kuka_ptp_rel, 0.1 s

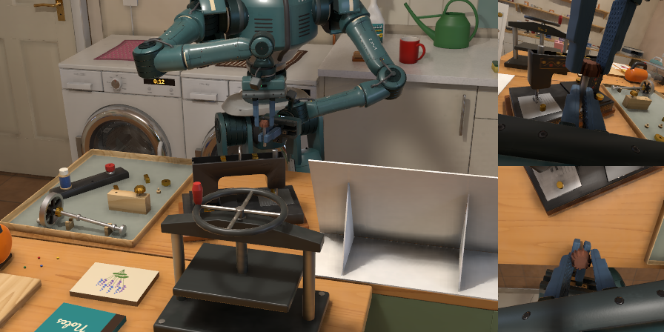R joints 78 44 -76 113 -96 99 -93, 414 -166 208, 0 0 -100, -33 -94 0, 29. L joints 52 13 -102 102 -49 -51 -78, 414 -166 161, 69 -73 0, -73 -69 -1, 7. Torso joints 501. Base. Camera 2088 -742 888, -87 27 -42, 31 95 -3

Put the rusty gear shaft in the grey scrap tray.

R: PTP_REL {A1 0.00, A2 0.03, A3 0.03, A4 0.04, A5 -0.03, A6 -0.06, A7 -0.01}
R: GRIP(42.6)
L: GRIP(0.2)
